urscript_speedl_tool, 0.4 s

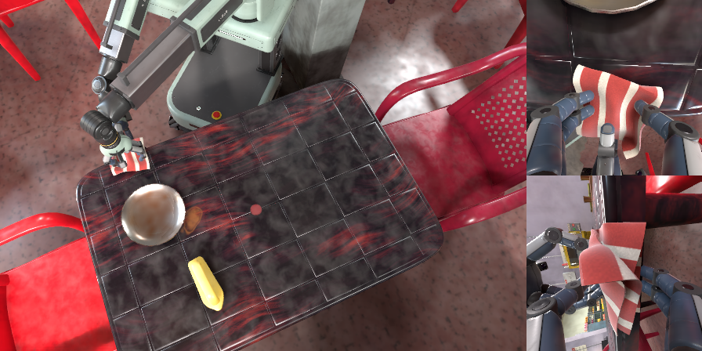R -444 1145 496, 40 22 -89, -9 98 20, 67, tips 0 -42 146, 12 42 146, -12 42 147. L -434 1120 457, 1 100 0, -91 1 -41, 56, tips 0 37 146, 12 -36 147, -12 -36 147. Camera 1860, 0 94 34, 100 0 0

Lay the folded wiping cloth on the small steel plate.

speedl(in_tool([-0.002, -0.001, -0.041, 0.00, 0.00, 0.00]), a=5) # right
rq_move(150) # right
set_thumb([0.000, 0.014, 0.002]) # right
set_index([0.000, -0.012, 0.000]) # right
set_middle([0.000, -0.012, 0.000]) # right
speedl(in_tool([0.000, 0.000, 0.000, 0.00, 0.00, 0.00]), a=5) # left
rq_move(144) # left
set_thumb([0.000, 0.000, 0.000]) # left
set_index([0.000, 0.000, 0.000]) # left
set_middle([0.000, 0.000, 0.000]) # left
